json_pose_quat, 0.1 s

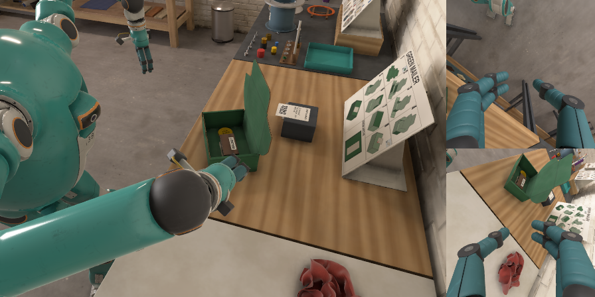R 487 -389 291, 33 64 -69, 70 33 64, 36, tips 0 -27 145, 12 26 146, -12 26 147. L 293 341 145, 0 0 -100, -33 94 0, 40, tips 0 29 146, 12 -28 147, -12 -28 146. Base. Camera 423 -755 742, 12 71 -70, 99 -15 1
{"right": {"position": [0.487, -0.389, 0.291], "rotation": [0.002, -0.428, -0.815, -0.391], "gripper": 0.036, "thumb": [0.000, -0.027, 0.145], "index": [0.012, 0.026, 0.146], "middle": [-0.012, 0.026, 0.147]}, "left": {"position": [0.293, 0.341, 0.145], "rotation": [0.001, -0.166, 0.986, 0.000], "gripper": 0.040, "thumb": [0.000, 0.029, 0.146], "index": [0.012, -0.028, 0.147], "middle": [-0.012, -0.028, 0.146]}, "base": [0.000, 0.000, 0.000]}

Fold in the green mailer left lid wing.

{"right": {"position": [0.499, -0.383, 0.281], "rotation": [0.109, -0.502, -0.736, -0.441], "thumb": [0.000, -0.028, 0.145], "index": [0.012, 0.026, 0.147], "middle": [-0.012, 0.026, 0.146]}, "left": {"position": [0.293, 0.341, 0.144], "rotation": [0.000, -0.166, 0.986, 0.000]}}
